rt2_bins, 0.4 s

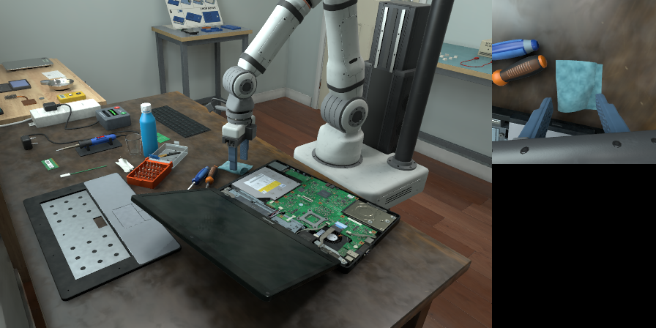R 422 -42 34, 0 1 -100, -86 -51 0, 57. Base. Camera 945 730 546, -51 -71 -49, -82 57 2

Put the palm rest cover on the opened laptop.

0 138 123 146 127 128 150 36 128 128 128
